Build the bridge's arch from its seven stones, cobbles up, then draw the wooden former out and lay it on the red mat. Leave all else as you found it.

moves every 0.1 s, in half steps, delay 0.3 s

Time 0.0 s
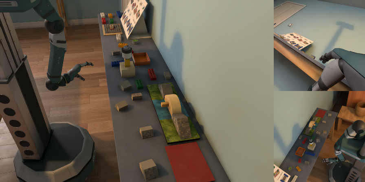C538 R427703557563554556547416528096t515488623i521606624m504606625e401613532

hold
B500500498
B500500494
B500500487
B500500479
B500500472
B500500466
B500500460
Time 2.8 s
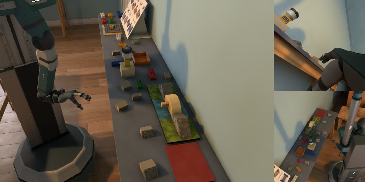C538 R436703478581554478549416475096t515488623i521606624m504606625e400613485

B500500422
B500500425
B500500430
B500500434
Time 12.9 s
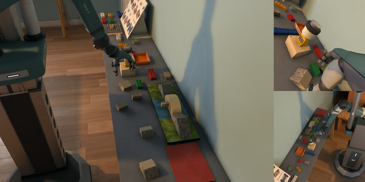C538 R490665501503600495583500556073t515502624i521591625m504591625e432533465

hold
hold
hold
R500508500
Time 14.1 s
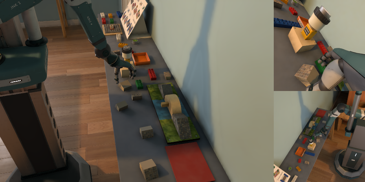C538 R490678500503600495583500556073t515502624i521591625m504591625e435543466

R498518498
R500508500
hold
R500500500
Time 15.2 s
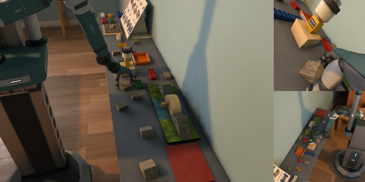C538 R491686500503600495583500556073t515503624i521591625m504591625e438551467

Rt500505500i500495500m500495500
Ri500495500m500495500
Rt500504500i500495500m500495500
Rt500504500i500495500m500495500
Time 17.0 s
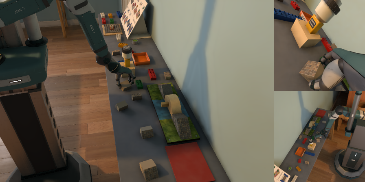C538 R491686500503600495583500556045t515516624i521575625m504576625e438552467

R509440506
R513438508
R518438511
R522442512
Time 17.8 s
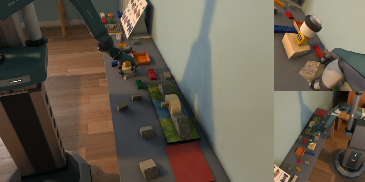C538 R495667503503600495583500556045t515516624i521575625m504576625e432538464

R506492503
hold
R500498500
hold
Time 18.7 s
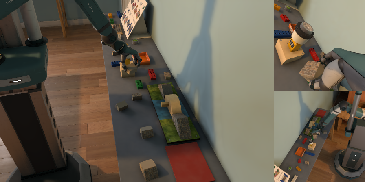C538 R499661505503600495583500556045t515516624i521575625m504576625e431536464

B548501512
B556501514
B562501514
B567501513
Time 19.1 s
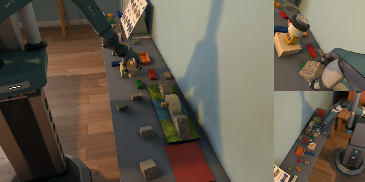C538 R501661495504600495582500557045t515516624i521575625m504576625e433536455

B570501515
B571501515
B570501515
B567501514
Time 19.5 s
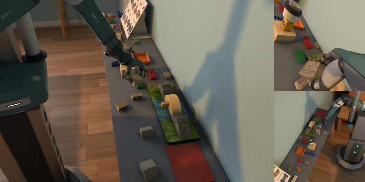C538 R506661476504600495580500560045t515516624i521575625m504576625e440536434

B562501513
B555501512
B546500510
B536500507
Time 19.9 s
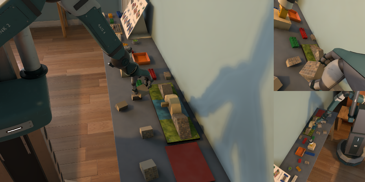C538 R513661455504600495577500564045t515516624i521575625m504576625e448536410

B526500505
B514500504
hold
hold
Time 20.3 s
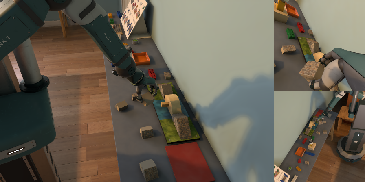C538 R517661441504600495575500566045t515516624i521575625m504576625e455536393

hold
hold
hold
Rt502520497
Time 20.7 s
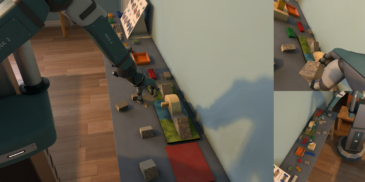C538 R518661441504600495575500566045t515516624i521575625m504576625e456536391

hold
hold
hold
R506496508502502501500
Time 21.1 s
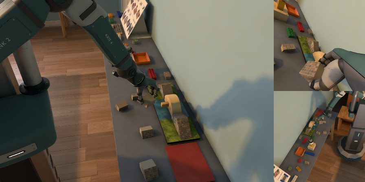C538 R518661440504600495575500566045t515516624i521575625m504576625e456536391

R511494518504504501500
R523490534507508504500
R532488545511512505500
R540486554513516506500
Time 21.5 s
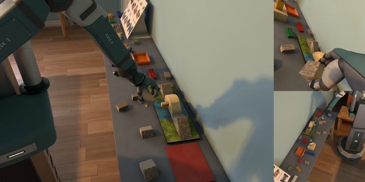C538 R519661441504600496576500565045t516516624i521575625m504576625e456536391

R543486557515518507500
R545486558517520507500
R546488556517520505500
R544492553519520506500
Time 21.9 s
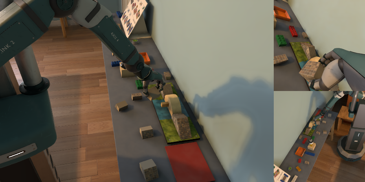C538 R525658451499600503581499558045t516516624i521575625m504576625e457540393

R543498549519522506500
R541502544519522508500
R538508539517520507500
R534512531517520507500
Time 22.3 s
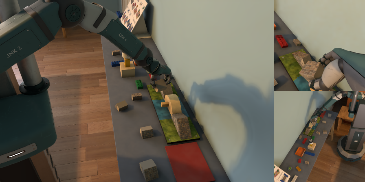C538 R534657463495599516589497545045t516516624i521575625m504576625e460548396

R530518526519520506500
R525522520519520506500
R521528515517520505500
R517532512513516506500
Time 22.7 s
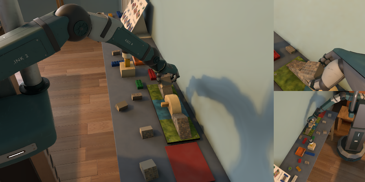C538 R542658472493596528595498531045t516516624i521575625m504576625e462559399

R514534509510510503500
R509534505506506502500
R506530502
R503522499
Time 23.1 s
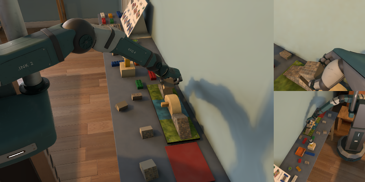C538 R546665475493592539598500519045t516516624i521575625m504576625e464569400

R501514498
hold
R500500500
hold
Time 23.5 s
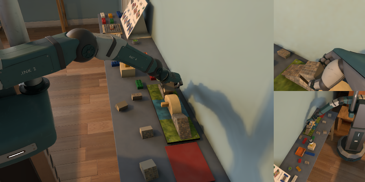C538 R547670476493591540599500517045t516516624i521575625m504576625e465576400

hold
R500500500
R501502498
R499506497
R499508497
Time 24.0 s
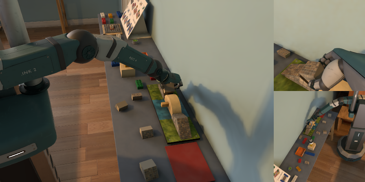C538 R547671476493591540599500517045t516516624i521575625m504576625e465577400

R499508497
R501508498
R501508498
R501508498
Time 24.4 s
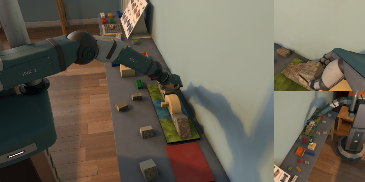C538 R547672476493591540599500517045t516516624i521575625m504576625e465578400

R501504498
R499502497
R499502497
hold
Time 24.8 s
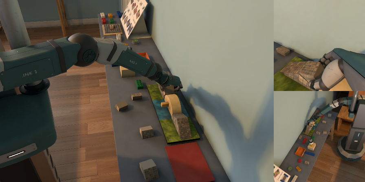C538 R548674475493591540599500517045t516516624i521575625m504576625e465580400

R500500500500500500500
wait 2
Rt500511499i499493499m500497500
R500502500t500499500i500499500m500499500
Rt500498500i500502500m500502500
Rt500496500i500504500m500504500
Rt500491500i500511500m500511500
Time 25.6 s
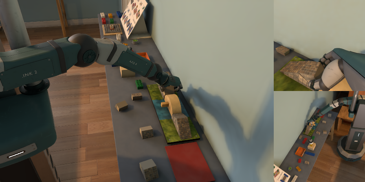C538 R547675475493591540599500517046t516515625i521576625m504576625e465580400

Rt500491500i500511500m500510500
Rt500494500i500507500
Rt500499500
R499494497
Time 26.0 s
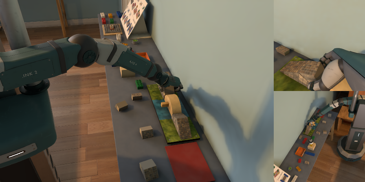C538 R547675475493591540599500517060t515509625i521583626m504583625e465580400

R499486497
R499474496
R497462495
R497452491
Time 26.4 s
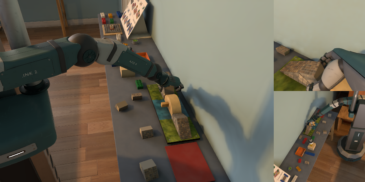C538 R547674475493591540599500517067t515506625i521587626m504587625e465580400

R495446488
R494448486498500499500
R492456485
R491468487
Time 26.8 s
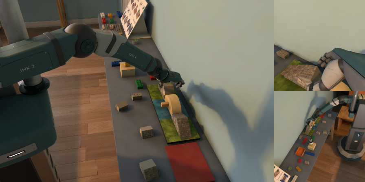C538 R547666474494591540599499517067t515506625i521587626m504588625e465572399

R493480489
R494490494
hold
hold
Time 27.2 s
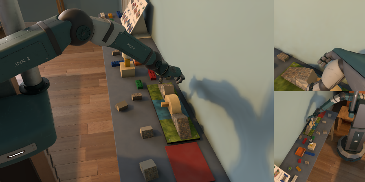C538 R546658471494592540599499517067t515506625i521587626m504588625e464561398

R500500500
hold
R498498493
R493496481498500499500
R486492462496498499500
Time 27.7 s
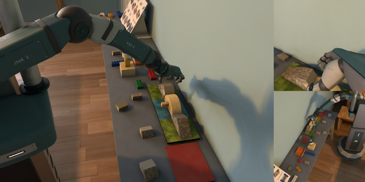C538 R545657470494592540599499517067t515506625i521587626m504588625e463559397

R478488443492498498500
R472488427490496497500
R472488416488496498500
R471492411488496498500
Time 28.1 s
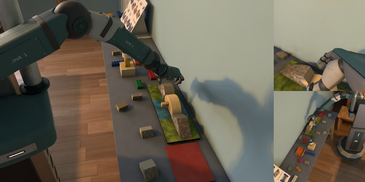C538 R543657465494592538598499517067t515506625i521587626m504588625e463556396

R471494411488498498500
R471496410488498498500
R471498410488496498500
R474500408486496498500
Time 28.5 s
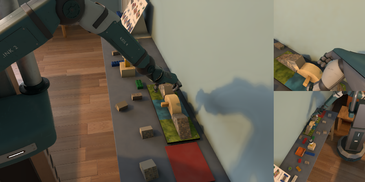C538 R538655447496595531598498520067t515506625i521587626m504588625e462543390

R474502408486498498500
R474504408488498498500
R474508408486498498500
R474510408486496498500
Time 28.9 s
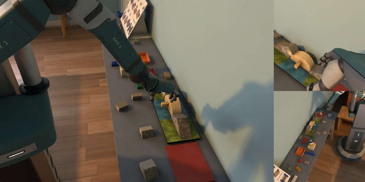C538 R532654429497597522598498522067t515506625i521587626m504588625e460535382

R473512410486496498500
R475514411486496498500
R476518409486496498500
R477522411484496497500
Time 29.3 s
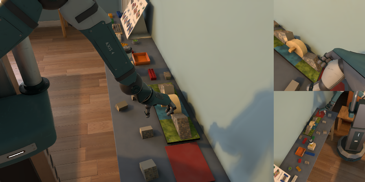C538 R527656410499599514597498524067t515506625i521587626m504588625e460529375

R476528415484494499500
R477538418484494499500
R480548421482492497500
R484558430482490497500
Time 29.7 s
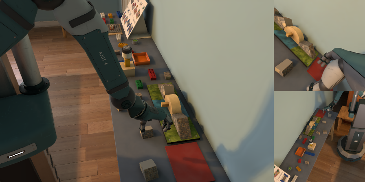C538 R522660392501600503596498527067t515506625i521587626m504588625e461527368

R488562444484490497500
R489560461490494497500
R493558477494498498500
R496550486
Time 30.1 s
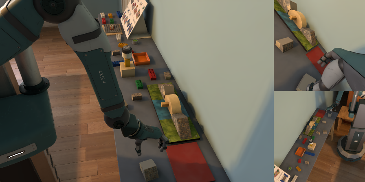C538 R518670376503600492594500533067t515506625i521587626m504588625e466532363

R500542494
R501532498
R500522500
R498510499
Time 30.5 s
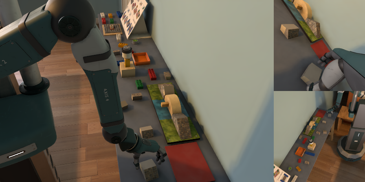C538 R517682372504599488594500535067t515506625i521587626m504588625e472541362

hold
R500500500
hold
hold
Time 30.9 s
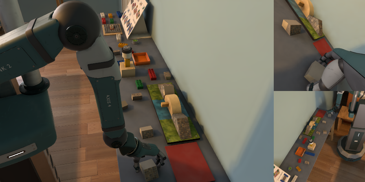C538 R517686372504599488594500535067t515506625i521587626m504588625e474546362

Rt500505500i500496500m500495500
hold
Ri500496500m500495500
Rt500504500i500495500m500495500
Rt500504500i500495500m500495500
Ri500495500m500495500
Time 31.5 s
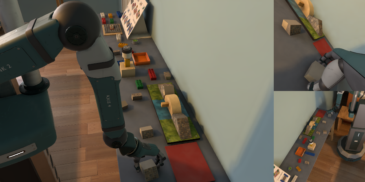C538 R517686372504599488594500535059t515510625i521584626m504583625e474546362

Rt500504500i500495500m500495500
Rt500504500i500495500m500499500
Ri500495500m500501500
Rt500504499i500497499m500498499
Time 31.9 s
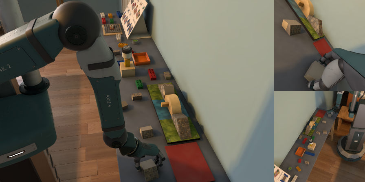C538 R517686372504599488594500535050t516514625i521579626m504578625e474546362

Rt500511499i500493499m500495499
Rt501519497i500488498m500492499
Rt501520497i500487498m500493499
Rt501521496i499486497m500492498
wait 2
R501490498
R501478498
R502462501
R506450502
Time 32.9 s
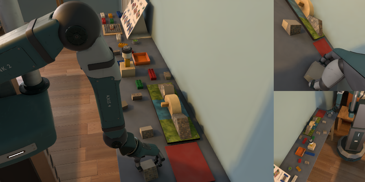C538 R517686372504599488594500535045t515516625i521575625m504576625e474546362

R512440502
R516438503
R522438503
R530442505
